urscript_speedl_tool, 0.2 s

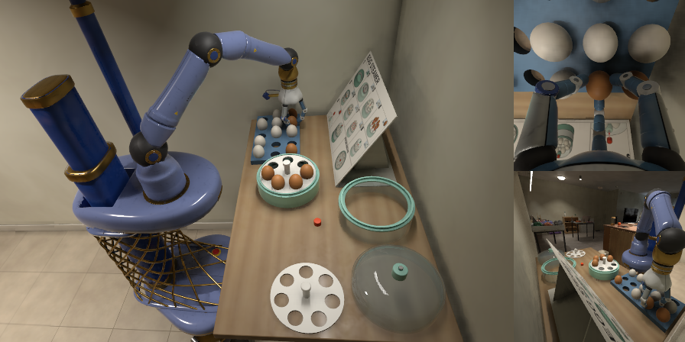R 41 730 1085, 0 100 0, 57 0 82, 37, tips 0 -27 146, 23 13 147, -23 13 147. Base. Camera 780, -9 67 74, 99 13 0

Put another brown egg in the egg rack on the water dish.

speedl(in_tool([0.000, 0.002, -0.086, 0.00, 0.00, 0.00]), a=5)
rq_move(216)
set_thumb([0.000, 0.000, 0.000])
set_index([0.000, 0.000, 0.000])
set_middle([0.000, 0.000, 0.000])
set_base([0.000, 0.000, 0.00])
